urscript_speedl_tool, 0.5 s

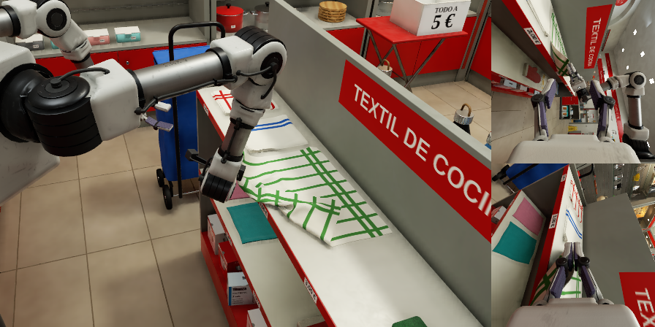R -11 706 1026, 13 24 96, 29 -94 19, 1. L -207 676 1154, 94 5 -35, 0 -99 -15, 60. Camera 1686, 2 59 81, 100 -3 0

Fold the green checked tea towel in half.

speedl(in_tool([-0.044, 0.099, 0.008, 0.09, -0.04, 0.67]), a=5) # right
rq_move(251) # right
speedl(in_tool([0.000, 0.000, 0.000, 0.00, 0.00, 0.00]), a=5) # left
rq_move(96) # left
